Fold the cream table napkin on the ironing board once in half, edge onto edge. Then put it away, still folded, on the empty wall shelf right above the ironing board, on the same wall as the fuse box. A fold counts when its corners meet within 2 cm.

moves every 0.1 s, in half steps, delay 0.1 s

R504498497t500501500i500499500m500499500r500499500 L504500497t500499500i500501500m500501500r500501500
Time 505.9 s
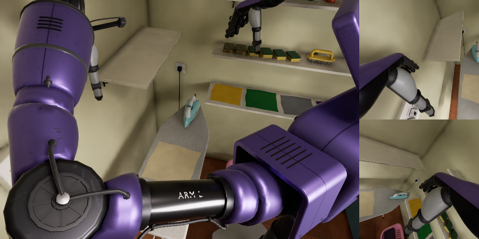C543 R580617519500600500451500587168t526482716i537682718m507683719r478684713l451681680e713568523 L421620437500600500549500413168t526519716i537317718m507317719r478316713l451319680e462580288

R499504496t500509501i500491501m500491500r500491500l500494504 L507502493t500491501i500509501m500509500r500509500l500506504
R494514493500498500500t500512501i500486501m500488500r500488500l500491505 L514508489500498500500t500488501i500514501m500512500r500512500l500509505
R490526492500496500500t500515501i500487500m500488500r500488500l500493504 L522518485t500485501i500514500m500512500r500512500
R486532491500494500500t500513500i500489500m500488500r500488500l501496502 L531526481500496500500t500487500i500512500m500512500r500512500
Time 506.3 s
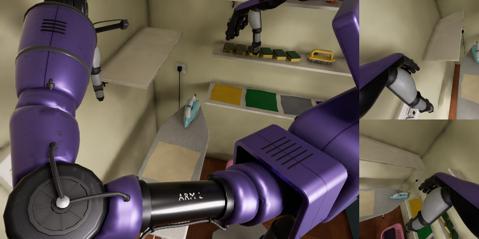C543 R580619519500600500450500587153t526492717i537670720m507673719r478673713l451674684e713568523 L423622436500600500550500413153t526508717i537330720m507327719r478326713l451326684e462581287

R482542491500492500500t500513500i500488500m500488500r500488500l501491504 L538536476500494500500t500487500i500512500m500512500r500512500l501509504
R478554490500490502500t500512500i500488500m500488500r500488500l500489504 L547544472500496498500t500487500i500513500m500512500r500512500l501510504
R474564491500490502500t500513500i500488500m500488500r500488500l500489504 L550552467498496498500t500487500i500512500m500512500r500512500l501510504
R469568490500490502500t500512500i500488500m500488500r500488500l500488502 L550558463495494497500t500488500i500512500m500512500r500512500l500508503
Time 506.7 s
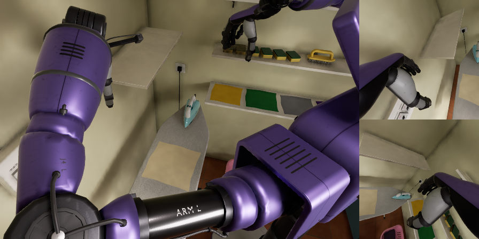C543 R575630517501600500444500583121t526509718i537654719m507658719r478658713l452659690e710573526 L432631432498600502554503416120t527491718i537347719m507342719r478342713l452337689e461589281

R469572490500488502500t500510500i500488500m500488500r500488500l499490500 L547562462495494495500t500490500i500512500m500512500r500512500l500512502
R469572490500488502500t500510500i500488500m500488500r500488500 L545566458495494495500t500490500i500512500m500512500r500512500l500516501
R467570488498488502500t500510500i500488500m500488500r500488500l500490499 L538570457493494495500t500490500i500512500m500512500r500512500l500512500
R467570486498488502500t500509500i500488500m500488500r500488500l500489500 L532574457493494495500t500491500i500512500m500512500r500512500l500511500e491526508
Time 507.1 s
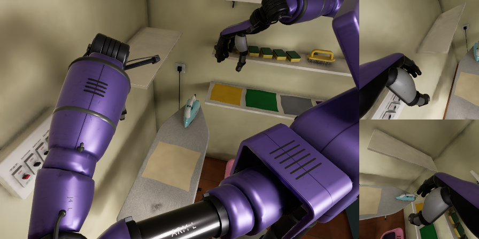C543 R568646516502600500437501578092t526523718i537639719m507642719r478642713l452645691e705582529 L442645426498600504559504420091t527477718i537362719m507358719r478358713l452354691e459606275

R469570490501490504500t500509500i500488500m500488500r500488500l500488500e477552515 L525576454491496496500t500491500i500511500m500512500r500512500l500512500
R471568490501490504500t500509500i500495500m500489500r500490500l500495500 L521576453491496496500t500491500i500505500m500511500r500511500l500512500
R471564490501490504500t500509500i500496500m500495500r500495500l500495500 L519574455491496496500t500491500i500503500m500505500r500505500l500504500
R471564490501490504500t500499500m500499500r500497500l500496500 L515578456491496496500t500501500i500502500m500501500r500503500l500504500e504522497
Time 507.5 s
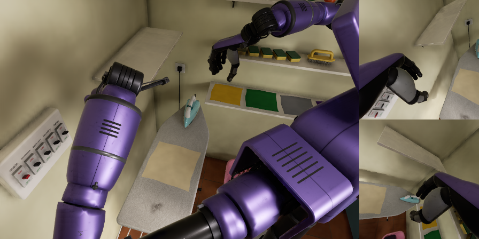C543 R560662514502600500430501572066t526534718i537627719m507627719r478628713l452633691e700589531 L447660418498600505564505423066t526466718i537374719m507373719r478373713l452368691e456636275

R471566490499490504500t500499500m500499500l500499500 L512582459489496496500t500501500m500501500l500502500
R471568490499488504500t500502500i500499500l500499500 L513586463489498498500t500498500
R471572490501488504500t501513498i500495499m500496499 L516586468489498498500t501487498i500505499m500503499
R469572490501490504500t500504500i501500500m500499500 L515584472491496498500t500499500i501500500m499500500e505496485
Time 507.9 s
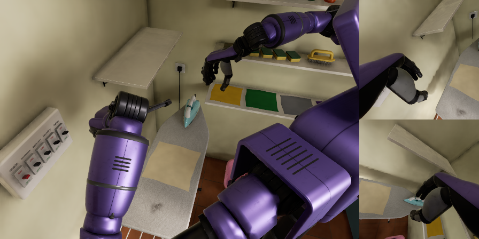C543 R554677513502600500424502565063t527536718i537625719m507626719r478626713l452630691e695598533 L449678410500600504569504427062t527463718i537376719m507374719r478374713l452370691e461666275

R469572490501490504500i500501500 L511582475492496500500t499500500i500499500m500500501
R469572490501490504500 L510584480492496500500t499504501m500500501
R469570490501488504500 L511582483494494499500
R470570492499488504500 L514580489496494499500i500499500
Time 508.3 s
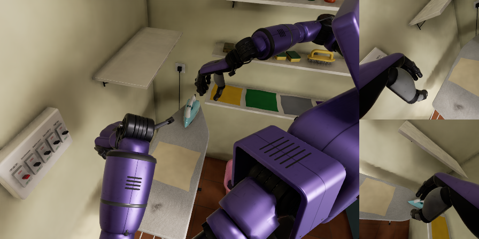C543 R546694511502600500418502558059t527539718i537625719m507625719r478626713l452630691e689608534 L450697405500600502572501431060t526461717i537376719m507375720r478374713l452370691e470681270

R472570491499490506500 L515578495498494500500
R471570490501490506500 L518578500498496500500
R469570490501490504500 L519576504498496500500
R467570490501490504500 L522574508500496500500
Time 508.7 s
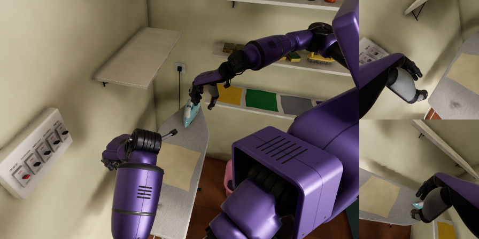C543 R539710510502600500413502550059t526539718i537625719m507625719r478626713l452630691e684618534 L454715405500600500575500434060t526462718i537375719m507375720r478374713l452370691e476688266

R467570490501490506500 L523574514502496500500e489500518
R469570490501488506500 L528574519502496500500
R472568491501488506500 L531570522502496500500
R470570492501490504500 L532568528502496500500
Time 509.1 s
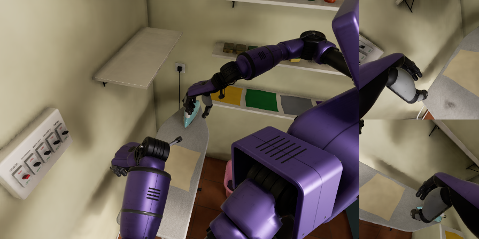C543 R532726508502600500409502541059t526539718i537625719m507625719r478626713l452630691e678628532 L459731409500600499578500437060t526462718i537375719m507375720r478374713l452370691e478690267

R469572490501490504500 L533566534502496500500
R467570490501490506500 L534566536504496499500
R470572492501490506500 L539566539504496499500
R472570491501490506500 L541566543504496497500
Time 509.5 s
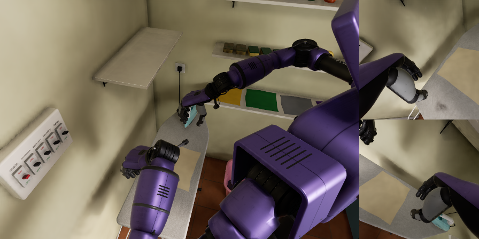C543 R525742506503600500406503533059t526539718i537625719m507625719r478626713l452630691e672638529 L466746417499600499581500441060t526462718i537375719m507375720r478374713l452370691e477698275

R469568490501490506500 L542564546504496497500
R470570492501490506500 L541564551504496499500
R467570490501490506500 L541564553504496499500
R470570492501490506500 L543564552
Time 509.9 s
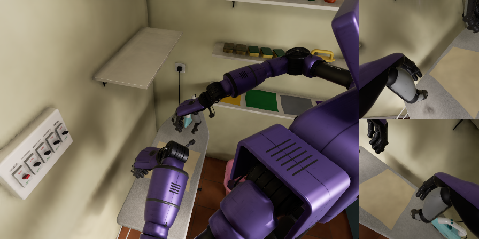C543 R517758505503600499403503524059t526539718i537625719m507625719r478626713l452630691e665647525 L474761429499600499583500445060t526462718i537375719m507375720r478374713l452370691e483713287

R472566491501492506500 L544560554504498499500
R474562493504492507500 L541556553504496499500e538554574
R476556493504492507500 L539550549504496499500
R478546494501494506500 L533542540504498499500
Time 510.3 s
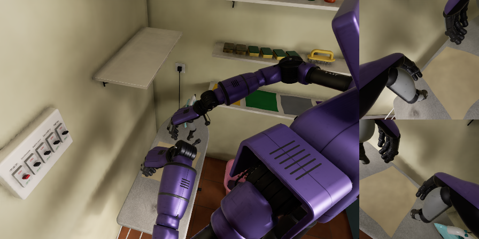C543 R511773503502600499401503515059t526539718i537625719m507625719r478626713l452630691e658657519 L483774440499600499585500448060t526462718i537375719m507375720r478374713l452370691e492726301

R485536495501496504500 L527534531504498499500
R489524494503498505500e485544477 L519524523
R495516495503500505500 L513516514
R500506498 L505506505502500500500
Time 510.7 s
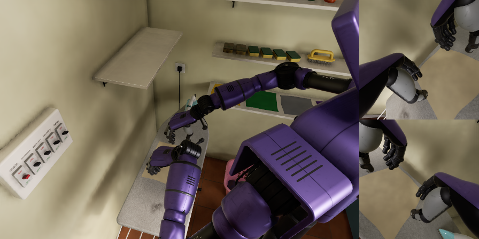C543 R507781502502600499401502511059t526539718i537625719m507625719r478626713l452630691e654663515 L488781447499600500586500449060t526462718i537375719m507375720r478374713l452370691e498732308

hold
hold
hold
hold
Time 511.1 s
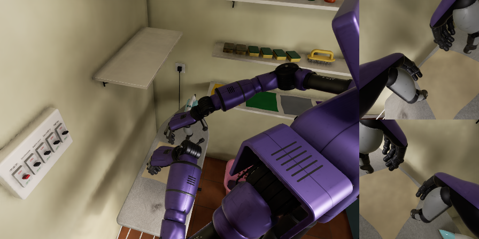C543 R506782503500600500401500512059t526539718i537625719m507625719r478626713l452630691e654664515 L488782448499600500586500449060t526462718i537375719m507375720r478374713l452370691e499733309

hold
R507498494 L501498496
hold
hold
L502498498
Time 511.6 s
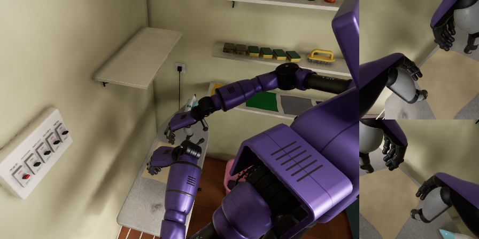C543 R507782503500600500401500512059t526539718i537625719m507625719r478626713l452630691e655665515 L488782448500600500586501449060t526462718i537375719m507375720r478374713l452370691e499733308

hold
hold
R503502495e491528484 L501504496
R503508495e494540481 L501510496
